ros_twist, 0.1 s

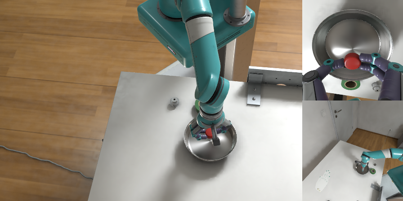R 290 457 51, 0 0 -100, 89 -45 0, 23, tips 0 -20 108, 10 17 109, -10 17 109. Camera 692 915 1181, -25 -49 -84, -81 57 -9

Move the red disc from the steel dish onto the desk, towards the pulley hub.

twist: {linear: {x: 0.000, y: -0.002, z: 0.005}, angular: {x: 0.00, y: 0.00, z: 0.00}}
gripper: {position: 0.008}
thumb: {thumb_x: 0.000, thumb_y: 0.000, thumb_z: 0.000}
index: {index_x: 0.000, index_y: 0.000, index_z: 0.000}
middle: {middle_x: 0.000, middle_y: 0.000, middle_z: 0.000}
